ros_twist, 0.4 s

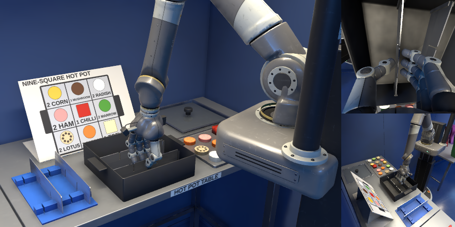R 508 39 65, 12 -2 -99, 97 -20 12, 14, tips 0 -20 176, 30 18 178, 0 18 178, -30 17 178. Base. Camera -329 878 725, 61 -70 -38, -75 -67 3

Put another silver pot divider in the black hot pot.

twist: {linear: {x: 0.005, y: 0.002, z: 0.083}, angular: {x: 0.00, y: 0.00, z: 0.15}}
gripper: {position: 0.014}
thumb: {thumb_x: 0.000, thumb_y: 0.000, thumb_z: 0.000}
index: {index_x: 0.000, index_y: 0.000, index_z: 0.000}
middle: {middle_x: 0.000, middle_y: 0.000, middle_z: 0.000}
ring: {ring_x: 0.000, ring_y: 0.000, ring_z: 0.000}
cmd_vel: {linear: {x: 0.000, y: 0.000}, angular: {z: 0.000}}
